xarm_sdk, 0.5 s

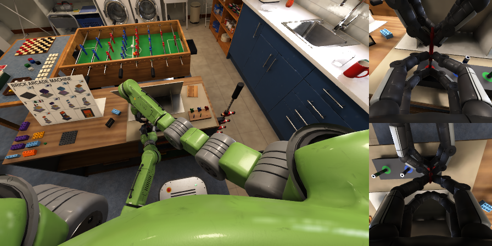R 539 166 883, 0 0 -100, -1 100 0, 0, tips 18 -8 146, 18 9 147, -18 6 145, -18 -5 145. L 510 166 830, 93 14 -34, 15 -99 0, 2, tips 18 9 146, 18 -9 146, -18 -6 145, -18 4 145. Base. Camera 98 -9 1546, 49 -8 -87, -16 -99 0
right.set_servo_cartesian([538.8, 166.2, 883.3, -179.8, 0.3, -179.7])
right.set_gripper_position(3)
right.move_thumb(17.8, -7.6, 146.3)
right.move_index(18.4, 8.8, 146.7)
right.move_middle(-18.4, 5.6, 145.2)
right.move_ring(-18.4, -4.8, 145.4)
left.set_servo_cartesian([510.2, 166.0, 830.3, 179.8, -70.0, 9.0])
left.set_gripper_position(11)
left.move_thumb(18.2, 9.0, 145.8)
left.move_index(18.4, -8.6, 145.8)
left.move_middle(-18.4, -6.3, 145.4)
left.move_ring(-18.4, 3.6, 145.4)
base.move(0.0, 0.0, 0.0)

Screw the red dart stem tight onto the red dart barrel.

right.set_servo_cartesian([534.1, 153.5, 882.2, -180.1, 0.3, -223.2])
right.set_gripper_position(0)
right.move_thumb(18.9, 8.9, 138.4)
right.move_index(18.4, -15.7, 133.9)
right.move_middle(-18.4, -14.6, 134.0)
right.move_ring(-18.4, 15.3, 134.2)
left.set_servo_cartesian([510.4, 165.8, 830.4, 180.0, -70.0, 8.8])
left.set_gripper_position(0)
left.move_thumb(18.2, -10.0, 135.4)
left.move_index(17.4, 19.0, 130.1)
left.move_middle(-18.4, 20.0, 129.9)
left.move_ring(-18.4, -22.7, 128.8)
base.move(0.0, 0.1, 0.0)
